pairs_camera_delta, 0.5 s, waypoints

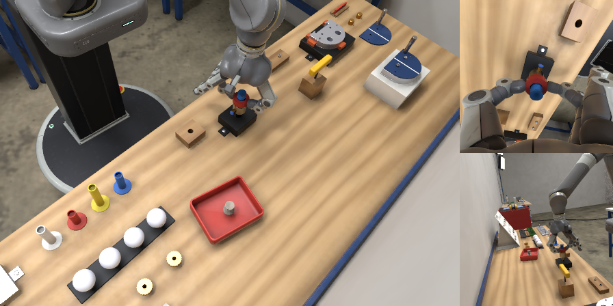R 27 -131 921, -9 51 86, -87 -46 18, 34, tips 0 -30 158, 30 108 170, 0 28 160, -30 95 176. Camera 809, 9 -51 -86

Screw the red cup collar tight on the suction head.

position x=-1 y=+0 z=+0 rotation rx=+1.4 ry=-7.9 rz=-13.2 grip=+5 thumb thumb_x=+0 thumb_y=-4 thumb_z=+0 index index_x=+0 index_y=+1 index_z=+0 middle middle_x=+0 middle_y=+3 middle_z=+1 ring ring_x=+0 ring_y=+0 ring_z=+0
